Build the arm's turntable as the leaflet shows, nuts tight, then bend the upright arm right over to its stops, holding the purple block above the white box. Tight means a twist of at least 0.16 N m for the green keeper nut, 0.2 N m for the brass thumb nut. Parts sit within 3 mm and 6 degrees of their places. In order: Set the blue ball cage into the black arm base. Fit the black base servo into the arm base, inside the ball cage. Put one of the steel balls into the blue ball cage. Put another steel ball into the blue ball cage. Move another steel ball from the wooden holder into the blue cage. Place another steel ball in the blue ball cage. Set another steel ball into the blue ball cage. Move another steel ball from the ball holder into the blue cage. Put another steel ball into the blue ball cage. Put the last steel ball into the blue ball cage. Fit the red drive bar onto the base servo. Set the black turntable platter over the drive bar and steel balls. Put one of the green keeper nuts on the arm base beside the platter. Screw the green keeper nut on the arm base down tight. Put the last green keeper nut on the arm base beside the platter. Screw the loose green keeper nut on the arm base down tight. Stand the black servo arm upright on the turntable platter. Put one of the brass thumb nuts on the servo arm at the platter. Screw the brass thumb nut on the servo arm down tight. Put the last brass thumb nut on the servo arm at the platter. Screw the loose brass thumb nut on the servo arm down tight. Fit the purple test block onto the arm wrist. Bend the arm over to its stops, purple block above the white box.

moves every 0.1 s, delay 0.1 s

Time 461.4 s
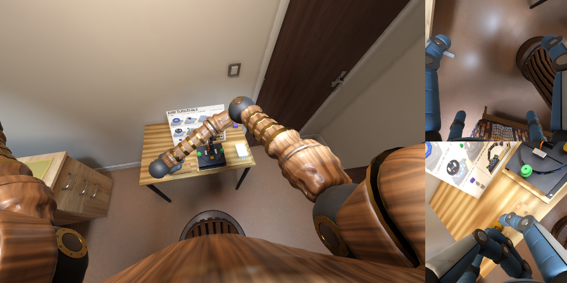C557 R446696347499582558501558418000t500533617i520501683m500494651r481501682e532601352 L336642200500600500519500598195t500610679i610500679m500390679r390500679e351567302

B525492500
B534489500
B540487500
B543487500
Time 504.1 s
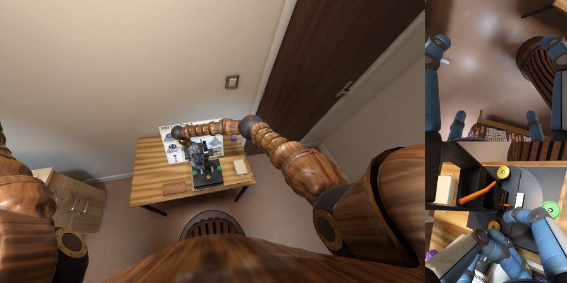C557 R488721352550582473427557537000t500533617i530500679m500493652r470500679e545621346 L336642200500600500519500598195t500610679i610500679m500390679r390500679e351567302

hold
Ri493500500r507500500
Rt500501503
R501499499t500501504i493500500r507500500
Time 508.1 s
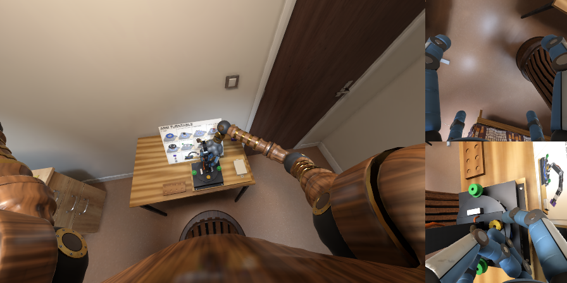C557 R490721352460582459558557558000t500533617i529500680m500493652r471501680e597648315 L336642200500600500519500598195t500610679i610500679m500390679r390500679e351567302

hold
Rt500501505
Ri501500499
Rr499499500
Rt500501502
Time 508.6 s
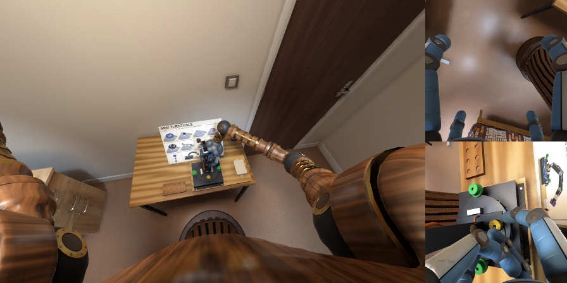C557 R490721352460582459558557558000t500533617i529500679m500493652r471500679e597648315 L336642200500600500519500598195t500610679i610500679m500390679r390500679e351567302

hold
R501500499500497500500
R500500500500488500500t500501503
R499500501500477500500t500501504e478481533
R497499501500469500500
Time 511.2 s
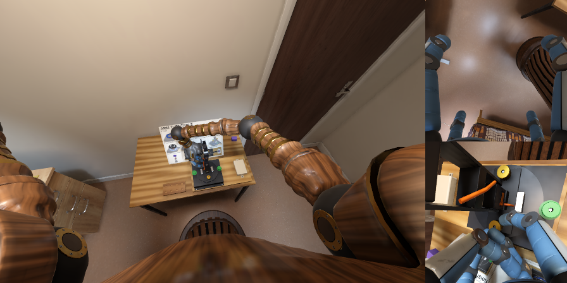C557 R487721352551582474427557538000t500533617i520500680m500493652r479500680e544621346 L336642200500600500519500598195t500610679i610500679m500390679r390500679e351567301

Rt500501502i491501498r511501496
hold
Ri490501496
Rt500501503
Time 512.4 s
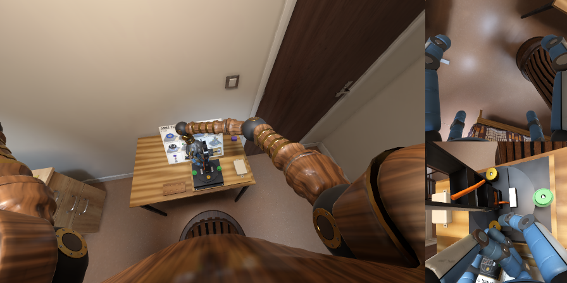C557 R488721352538582457447557563000t500533617i519500681m500493652r480501682e553624345 L336642200500600500519500598195t500610679i610500679m500390679r390500679e351567301

R507500501500543501500e542518488
R507501500500543501500e547520484
R507501499500543501500e550522479
R507500498500544500500e551525472
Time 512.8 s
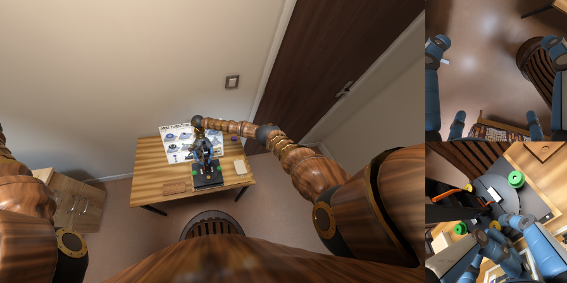C557 R489721353509582444488557581000t500533617i519500681m500493652r480501681e568630340 L336642200500600500519500598195t500610679i610500679m500390679r390500679e351567301

R507500497499543500500e550527465
R506501497500541501500e546528459
R505500496500535501500e537525459
R504500496500528501500e526520464
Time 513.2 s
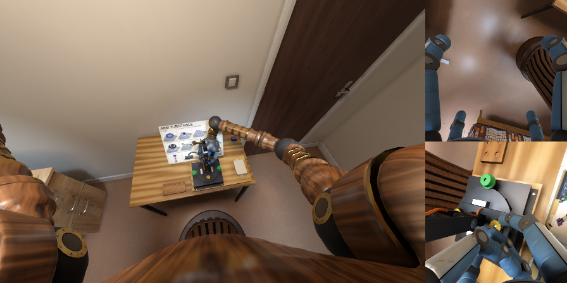C557 R490721353470582452544557570000t500533617i520500681m500493652r481501681e593644321 L336641200500600500519500598195t500610679i610500679m500390679r390500679e350567301

R502500497500518501500
R501500498500508501500
hold
hold
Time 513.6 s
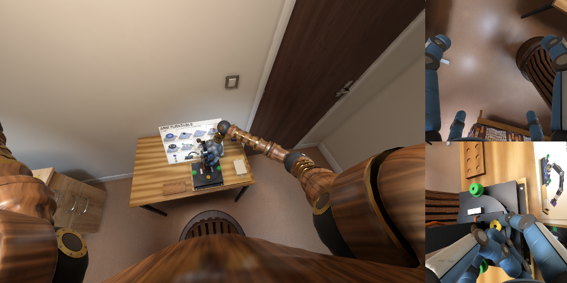C557 R490721352459582459557557558000t500533617i520500681m500493652r481502681e598648315 L336642201500600500519500598195t500610679i610500679m500390679r390500679e350567302

hold
R501500499500500500500t500501505i507500501r493500500
Ri507500500
Rt500501502i507501500
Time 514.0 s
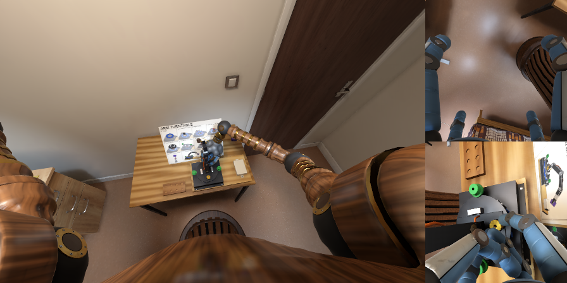C557 R490721352460582459557557558000t500533617i522500682m500493652r479502681e598648315 L336642200500600500519500598195t500610679i610500679m500390679r390500679e350567302

Ri505500500r493500500
Ri503500499r495499499
Rt500501503i503500499
Rt500501504i502500499r499499499
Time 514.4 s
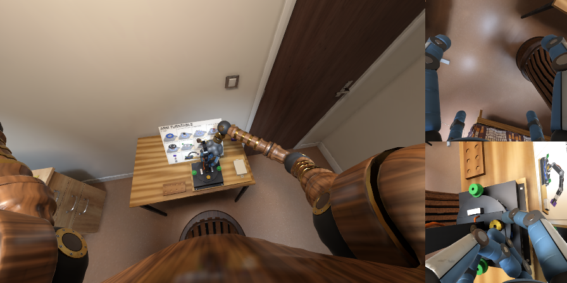C557 R490721352460582459557557558000t500533617i528500681m500493652r472501680e598648315 L336642200500600500519500598195t500610679i610500679m500390679r390500679e351567302

Ri501500499
Rt500501505r500499499
hold
Ri501500499
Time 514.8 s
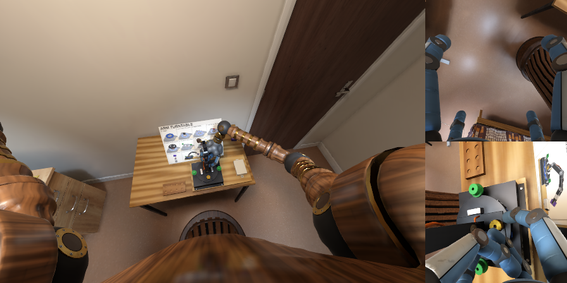C557 R490721352460582459557557558000t500533617i529500680m500493652r471500679e598648315 L336642200500600500519500598195t500610679i610500679m500390679r390500679e351567302

Rt500501502r499500500
R501499499500498500500
R500500500500489500500
R498500501500478500500t500501503
R497500501500469500500t500501504
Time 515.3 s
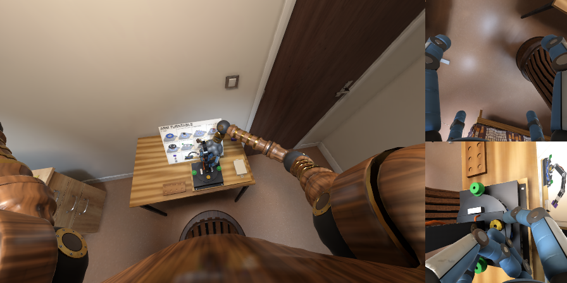C557 R490721353465582455550557565000t500533617i530500679m500493652r470500679e593644321 L336642201500600500519500598195t500610679i610500679m500390679r390500679e350567302

R496500501500464500500e457473544
R495499501500460499500t500501505e450471541
R495498500500457499500e443473535
R495499498500455500500e441474528
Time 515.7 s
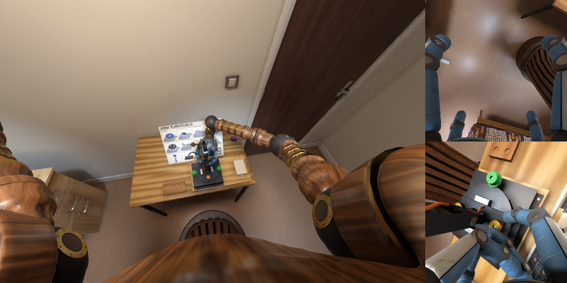C557 R489721352495582443508558581000t500533617i530500679m500493652r470500679e572633338 L336642200500600500519500598195t500610679i610500679m500390679r390500679e351567301

R495499497501453500500t500501502e442476521
R495499497501452500500e445479514
R496499496501452500500e451482509
R497499495501456500500t500501503e461485506
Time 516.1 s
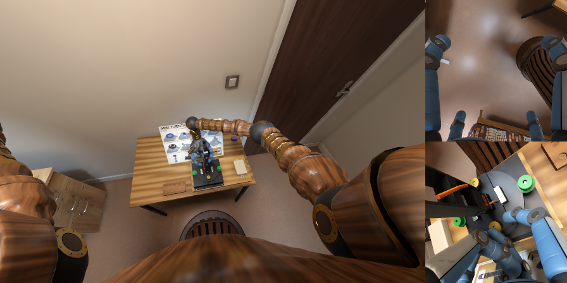C557 R488721352529582450458558570000t500533617i530500679m500493652r470500679e555626344 L336642200500600500519500598195t500610679i610500679m500390679r390500679e351567301

R498499495501465499500t500501504
R500499497500476500500
R501500498500489500500t500501505
hold
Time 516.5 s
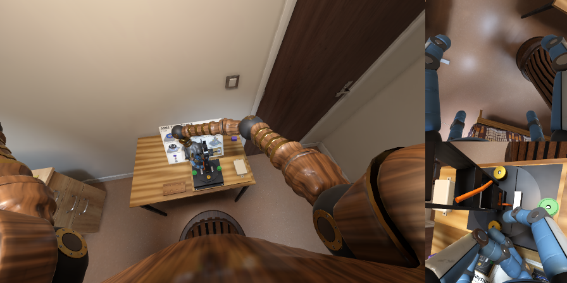C557 R488721352550582472428557539000t500533616i530500679m500493652r470500679e545621346 L336642200500600500519500598195t500610679i610500679m500390679r390500679e351567302

hold
Rt500501502
Ri493500500r507500500
hold
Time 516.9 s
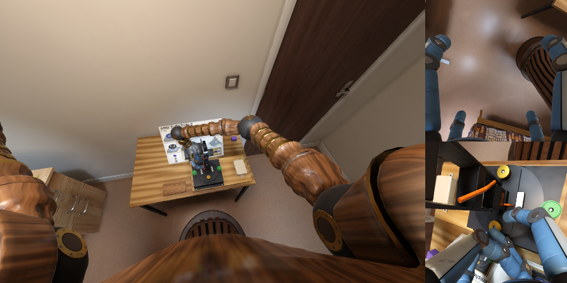C557 R487721352551582473428558538000t500533617i530500679m500493652r470500679e544621345 L336642200500600500519500598195t500610679i610500679m500390679r390500679e351567301

R501499499t500501503i493500500r507500500
Rt500501504i493500500r507500500
Ri493500500r507500500
Rt500501505i493500499r508500499
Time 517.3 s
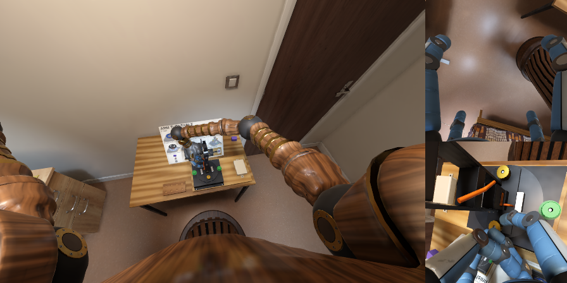C557 R487721352551582473428558538000t500533617i521500679m500493652r478500680e544621346 L336642200500600500519500598195t500610679i610500679m500390679r390500679e351567301

Ri492500498r508500499
Ri491500497r509500497
Rt500501502i490500497r510500496
Ri490500496
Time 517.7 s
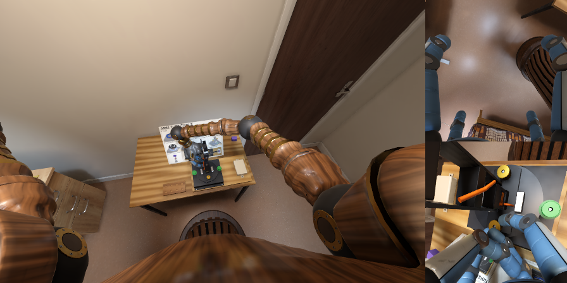C557 R487721352551582473428558538000t500533617i519500681m500493652r480500681e544621346 L336642200500600500519500598195t500610679i610500679m500390679r390500679e351567301

hold
Rt500501503
hold
R502500499500504500500
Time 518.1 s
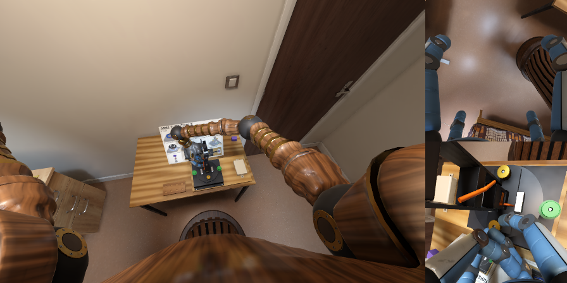C557 R487721352551582473428558538000t500533617i519500681m500493652r480500682e544621346 L336642200500600500519500598195t500610679i610500679m500390679r390500679e351567301

R502500500500511500500
R503500501500520501500
R504500501500530501500e517508498
R506500501500538500500e525510497
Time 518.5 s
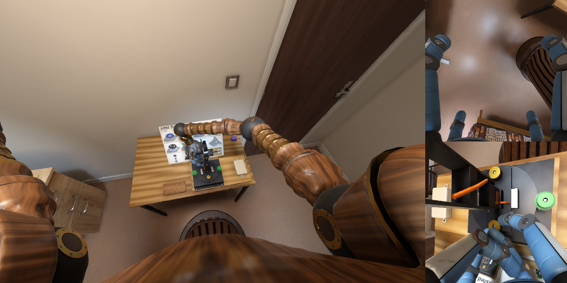C557 R488721352541582460442557557000t500533617i519500681m500493652r480501682e549623345 L336642200500600500519500598195t500610679i610500679m500390679r390500679e351567301

R506500502500541500500e533514493
R507500501500543501500e540517490
R507500500500543501500e546519485
R507500499500543501500e549522479
